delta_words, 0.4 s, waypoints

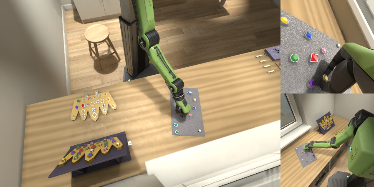R 252 863 257, -18 95 -25, 79 -1 -61, 6, tips 15 32 123, 16 62 124, 6 43 73, -10 40 65. Base. Camera 882, 0 91 42, 100 0 0

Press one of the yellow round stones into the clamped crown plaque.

R down 1 tipaway 0 close 5t500503501i500496501m500500501r500500501 B500500500
